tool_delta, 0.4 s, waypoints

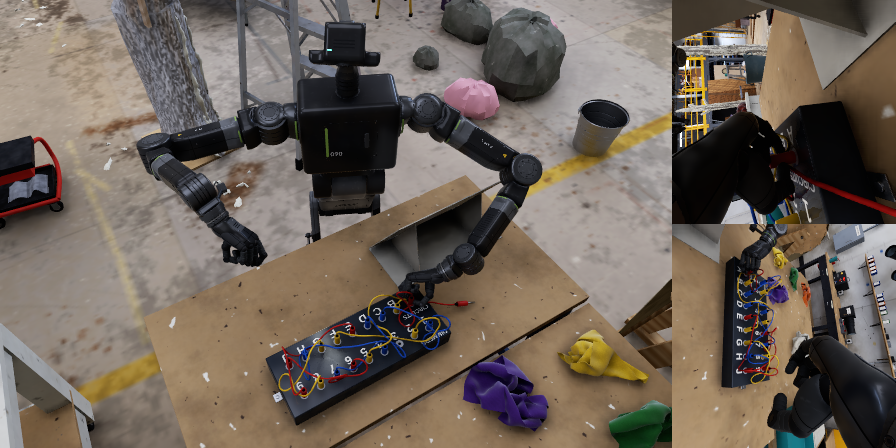R -259 1030 718, -8 90 -42, 98 0 -19, 16, tips 17 25 106, 17 69 108, 6 43 74, -10 41 66, -22 39 60. L 183 1293 756, -39 67 -63, 85 0 -52, 3, tips 15 -34 105, 18 -59 108, 6 -45 63, -10 -43 55, -22 -42 51. Base. Camera 1365, -2 77 64, 100 3 0

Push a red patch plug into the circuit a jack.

R500500499500500500501i500501499m500500500r500500500l500500500 L513500510500501500497t505484491i503517490m500501500r500500501l500500500 B500500500
